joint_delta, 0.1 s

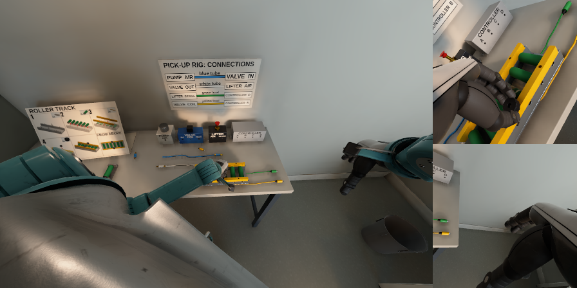R joints 70 31 -57 122 44 -107 68, 458 -115 347, 0 0 -100, 100 0 0, 96, tips 15 -12 123, 21 106 124, 4 106 125. L joints -1 21 -22 117 -7 -77 44, 397 225 72, 0 0 -100, -97 -26 0, 19, tips 15 -29 124, 25 -62 126, 6 -63 125. Torso joints 412. Base. Head 35 47. Camera 102 45 668, 56 39 -73, 57 -82 0

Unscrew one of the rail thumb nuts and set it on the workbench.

R500498499499499500500500 L542404472449332340711485t502481494i497511496m499508496 B500500500
